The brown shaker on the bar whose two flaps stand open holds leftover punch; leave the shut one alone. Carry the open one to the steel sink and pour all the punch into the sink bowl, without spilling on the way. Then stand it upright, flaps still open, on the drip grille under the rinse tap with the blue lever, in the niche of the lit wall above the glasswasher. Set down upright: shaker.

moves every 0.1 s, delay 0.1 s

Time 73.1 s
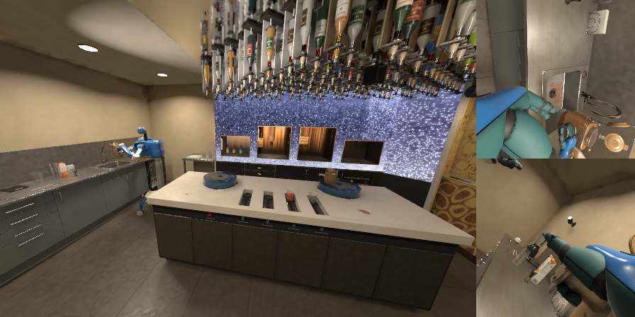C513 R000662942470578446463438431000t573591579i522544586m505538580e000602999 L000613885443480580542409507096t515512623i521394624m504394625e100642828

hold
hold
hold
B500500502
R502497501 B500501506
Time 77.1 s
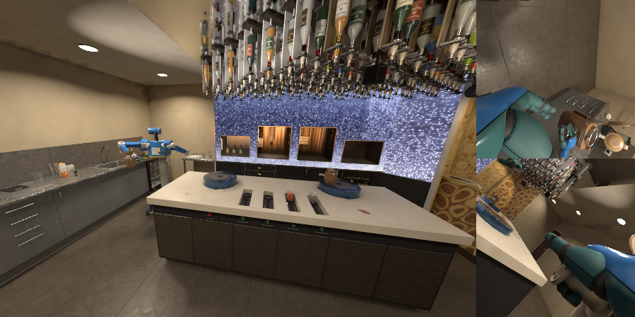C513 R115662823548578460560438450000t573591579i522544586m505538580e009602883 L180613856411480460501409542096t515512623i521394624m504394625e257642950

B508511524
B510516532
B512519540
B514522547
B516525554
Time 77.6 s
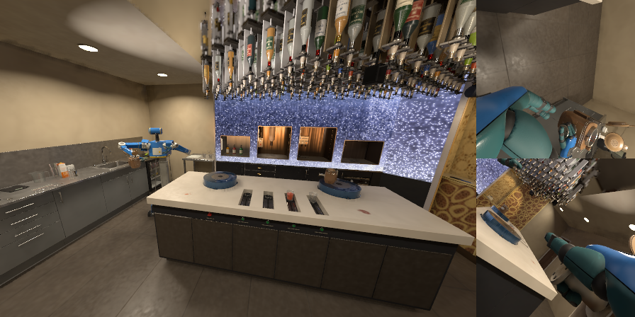C513 R141662818553578466566438458000t573591579i522544586m505538580e029602864 L201613858416480449495409542096t515512623i521394624m504394625e265643961

B518528560
B519530565
B521533571
B522535576
B522537579
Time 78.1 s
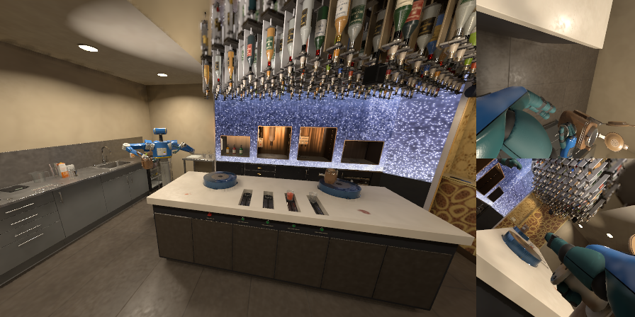C513 R192662817559578480574438475000t573591579i522544586m505538580e072602834 L240613871431481430485409539096t515512623i521394624m504394625e278642987

B523538581
B524540585
B524540585
B524541586
B525541588
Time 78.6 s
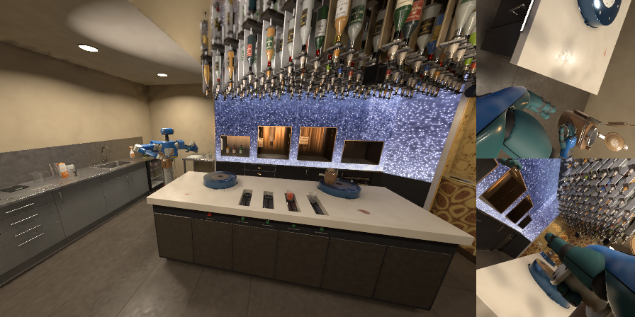C513 R253662834562578499578438499000t573591579i522544586m505538580e133602815 L283613900456480413474409533096t515512623i521394624m504394625e284642999

R498496503497500501500 B525541587
B524539585
B523539583
B522537579
B522536575
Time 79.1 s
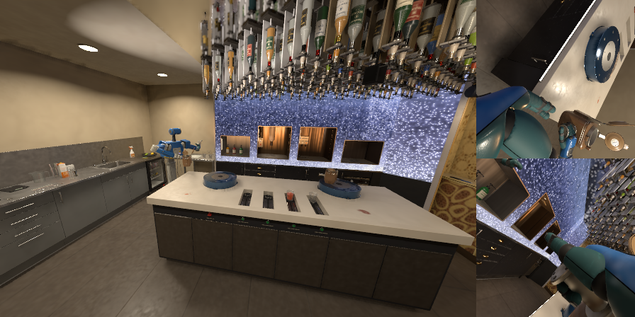C513 R307662869559579518575438523000t573591579i522544586m505538580e198602814 L316613941484480403465409524096t515512623i521394624m504394625e279642999

B521533571
R496496500498500500500 B520531568
B518528562
B516526555
B515523549
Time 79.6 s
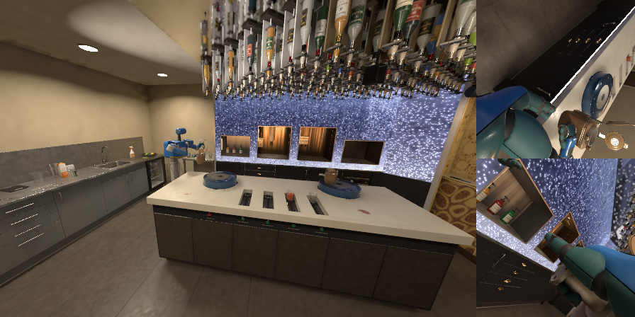C513 R340662907553579531568439540000t573591579i522544586m505538580e247602827 L332614979507480402461409515096t515512623i521394624m504394625e269642999

B513519542
B510515535
R496497496498500498500 B508513528
B506509519
B504505511
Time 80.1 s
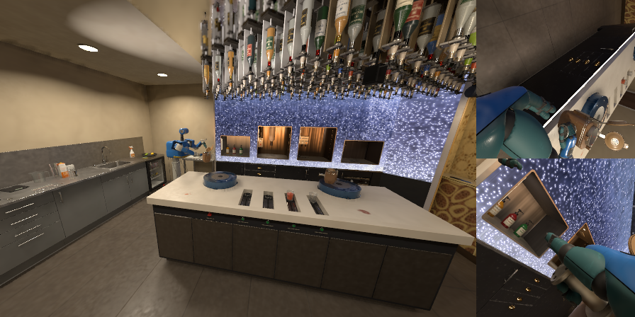C513 R352662928549579537562438548000t573591579i522544586m505538580e269602837 L336614999519480404459409511096t515512623i521394624m504394625e261642999

B503501504
B509500500
B522500499
B536500500
B547500500
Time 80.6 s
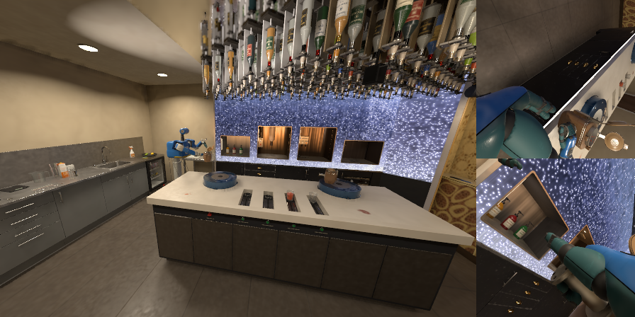C513 R359661927550578538561438548000t573591579i522544586m505538580e279602837 L341612998520480404458410510096t515512623i521394624m504394625e269642999

B557500500
B563500500
B565500500
B565500500
B562500500
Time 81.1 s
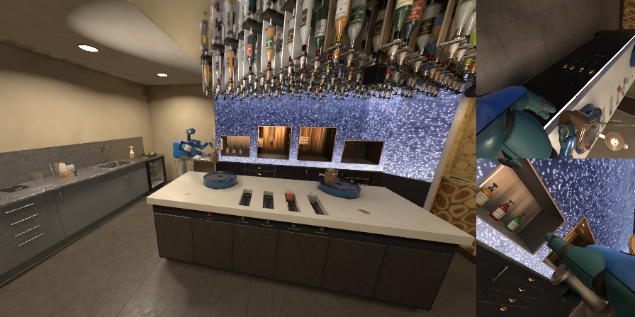C513 R393662922549579538562438548000t573591579i522544586m505538580e311602831 L376613992520480404459409510096t515512623i521394624m504394625e300642999

B553500500
B545500500
B533500500
B520500500
hold
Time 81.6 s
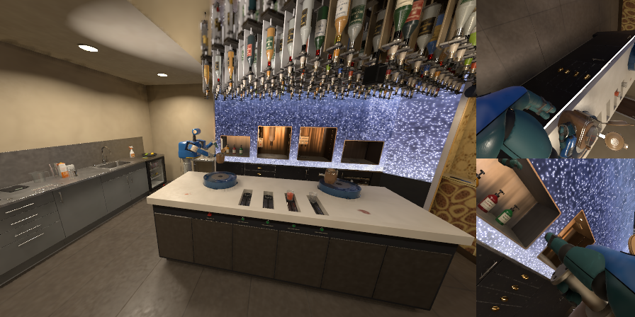C513 R415663917549579538562438548000t573591579i522544586m505538580e331602827 L397614988520480404460409510096t515512623i521394624m504394625e320642999

hold
hold
hold
hold
hold
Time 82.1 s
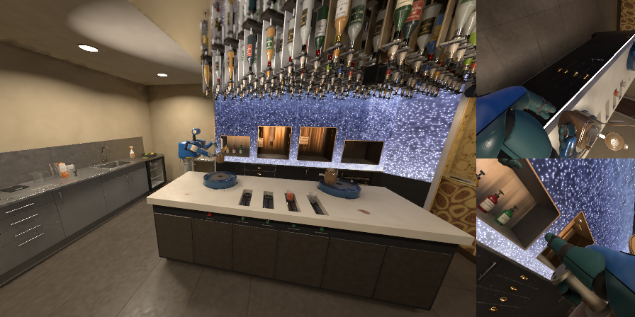C513 R413661918549578538562438548000t573591579i522544586m505538580e331602827 L395613988520480404459409510096t515512623i521394624m504394625e321642999

hold
hold
hold
hold
B504500500
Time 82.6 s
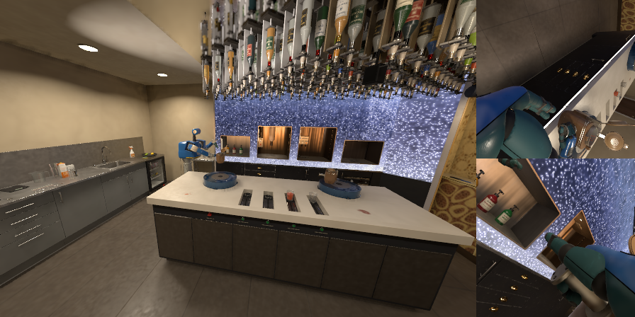C513 R413662918549579538562438548000t573591579i522544586m505538580e331602827 L395613988520480404459409510096t515512623i521394624m504394625e321642999

B509500500
B514500500
B519500500
B525500501
B530500501
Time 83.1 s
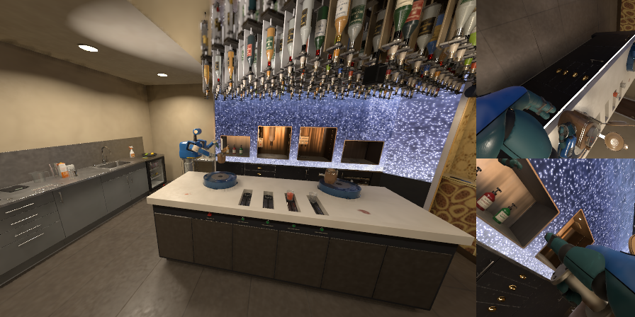C513 R421662916549578538562438548000t573591579i522544586m505538580e339602826 L403613987520480404459409510096t515512623i521394624m504394625e329642999

B535500500
B540500500
B545500501
B549500501
B552500501
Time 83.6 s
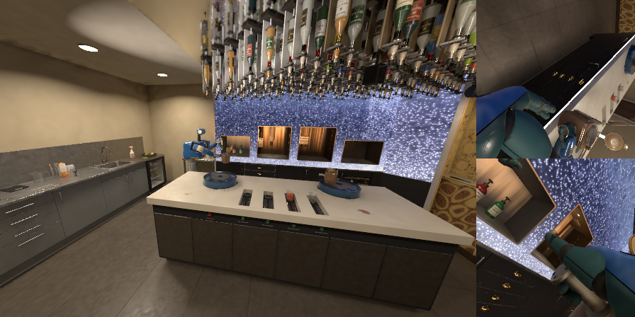C513 R442662913549578538562438549000t573591579i522544586m505538580e361602822 L424613983520480404459409510096t515512623i521394624m504394625e350642999

B556500501
B560499501
B563499501
B567500501
B568500501
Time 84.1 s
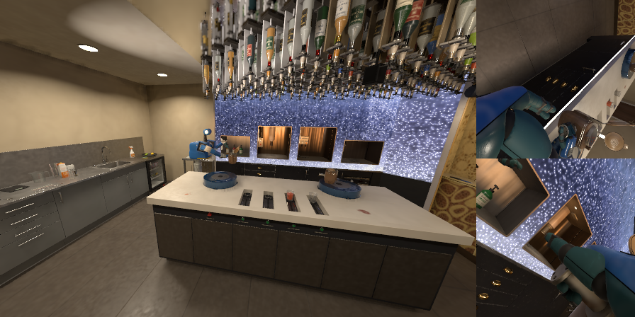C513 R474662907549578538562438549000t573591579i522544586m505538580e393602816 L456613978520480404459409510096t515512623i521394624m504394625e381642999

B571500501
B573500501
B575500501
B576500501
B578500501
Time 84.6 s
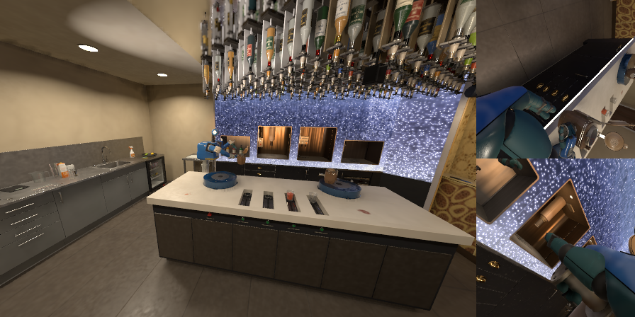C513 R512662901549578538561438549000t573591579i522544586m505538580e431602810 L493613972521480404459409510096t515512623i521394624m504394625e418642999

B577500501
B579499501
B578499501
B577500501
B577500501
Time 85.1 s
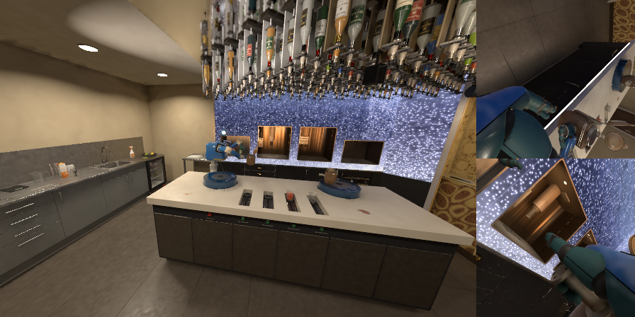C513 R552662895549579538561438549000t573591579i522544586m505538580e471602803 L533613965521480404459409510096t515512623i521394624m504394625e457642999

B576500501
B572500501
B570500501
B568500501
B566500501
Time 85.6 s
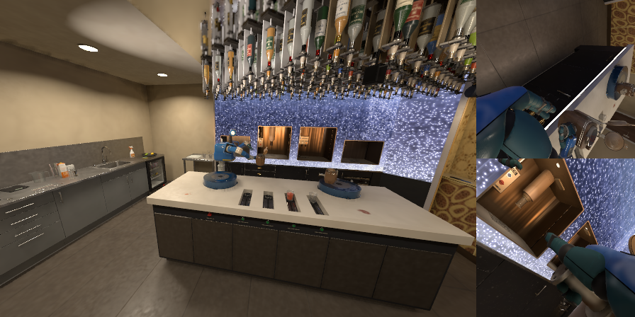C513 R590662889548579539561438549000t573591579i522544586m505538580e509602797 L571613959521480404459409510096t515512623i521394624m504394625e494642999

B563500501
B559500501
B556500501
B552500501
B548500501
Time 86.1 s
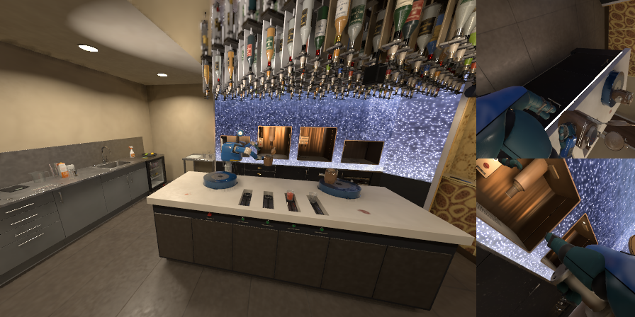C513 R620662885548579539561438550000t573591579i522544586m505538580e540602792 L601613955522480404459409509096t515512623i521394624m504394625e524642999

B542500501
B538499500
B533499500
B528500500
B523500501
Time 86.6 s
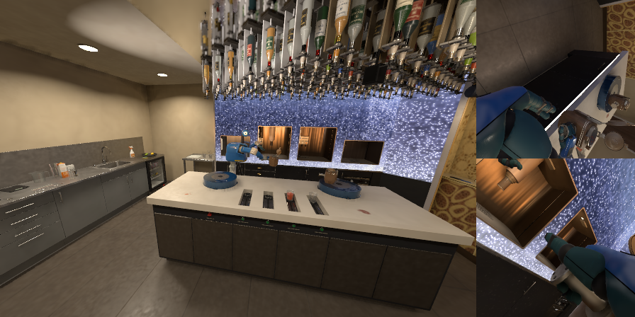C513 R639662881548579539561438550000t573591579i522544586m505538580e559602789 L620613952522480404459409509096t515512623i521394624m504394625e542642999

B518500501
B513500500
B507500500
B503500500
R496496500 B504500500
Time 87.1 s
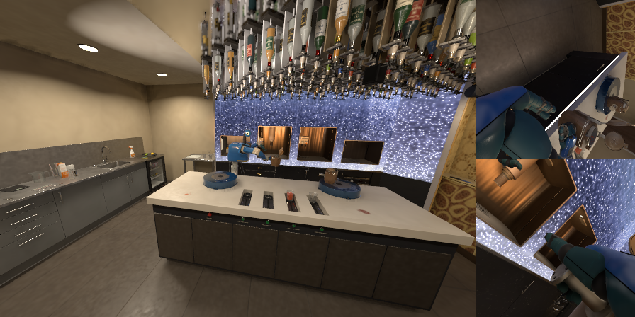C513 R645662881548579539561438550000t573591579i522544586m505538580e565602788 L626614951522480404459409509096t515512623i521394624m504394625e548642999

B508500500
B514500500
B519500500
B525500500
B530500500
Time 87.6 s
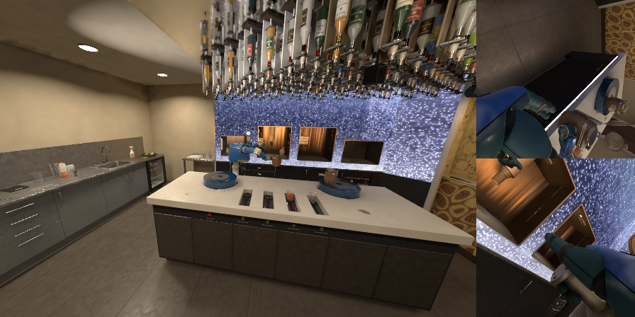C513 R652662880548578539561438550000t573591579i522544586m505538580e573602787 L633613950522480404459409509096t515512623i521394624m504394625e556642999

B535500499
B540500499
B544500500
B548500500
B552500500
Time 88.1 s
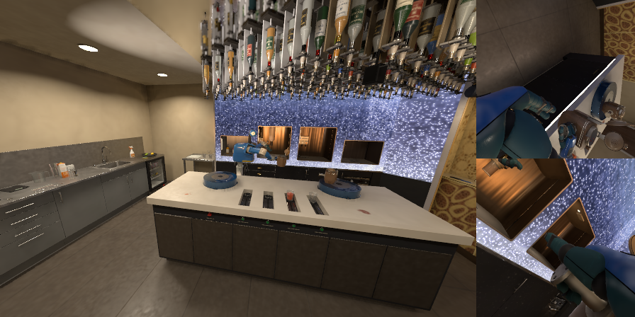C513 R673662876548578539561438550000t573591579i522544586m505538580e594602784 L654613946522480404459409509096t515512623i521394624m504394625e577642999

B557500499
B560499499
B562499500
B567500500
B569500499
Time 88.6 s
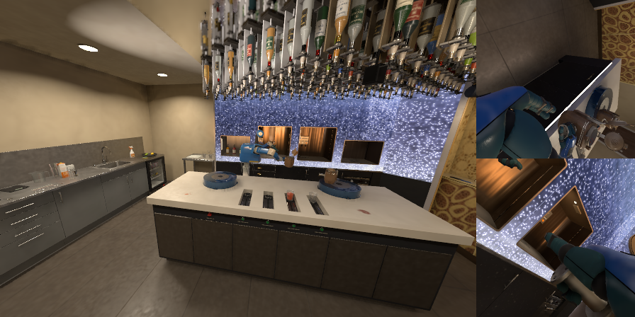C513 R705662871548579539561438550000t573591579i522544586m505538580e625602778 L685613941522480404459409509096t515512623i521394624m504394625e609642999

B572500499
B574500500
B575500500
B577499499
B577499499
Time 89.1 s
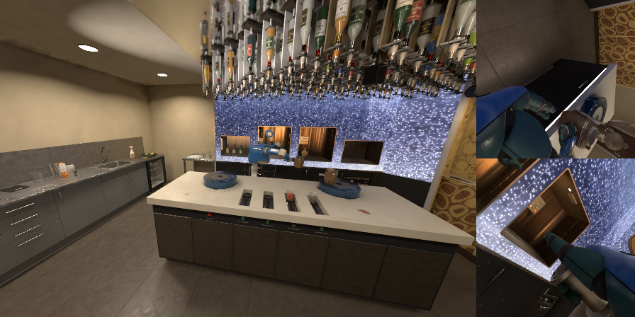C513 R743662864548579538561438550000t573591579i522544586m505538580e662602772 L724614934522480404459409509096t515512623i521394624m504394625e647642999

B579500499
B578500499
B577500499
B576500500
B577500500
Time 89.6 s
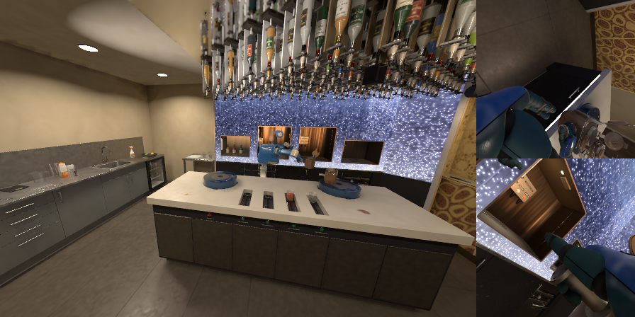C513 R783662857549579538561438549000t573591579i522544586m505538580e703602765 L764613927521480404459409510096t515512623i521394624m504394625e688642999

B574499499
B574499499
B570500500
B568500500
B566500499
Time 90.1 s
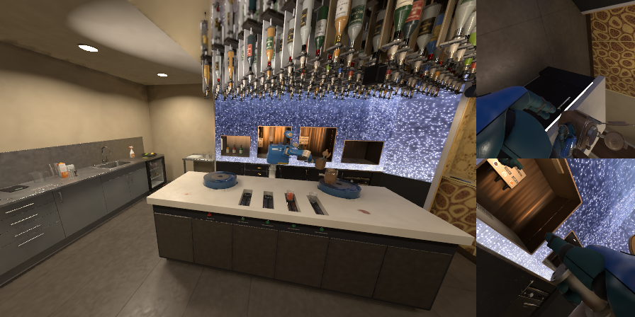C513 R820662850548579538561438549000t573591579i522544586m505538580e739602759 L802614920521480404459409510096t515512623i521394624m504394625e725642999

B564500499
B559500500
B556500500
B552500499
B548500499
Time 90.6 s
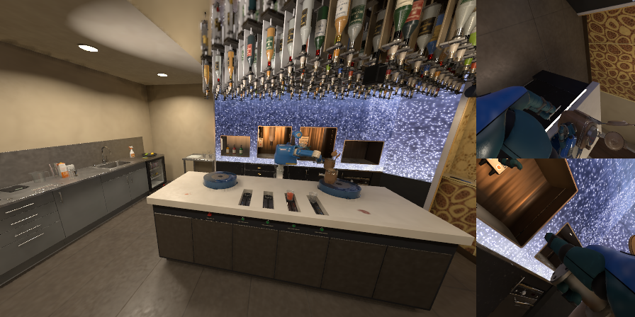C513 R851662845549579538561438549000t573591579i522544586m505538580e769602753 L832614915521480404459409510096t515512623i521394624m504394625e756642999

B543499500
B538499500
B535500500
B530500500
R497496500 B525500500
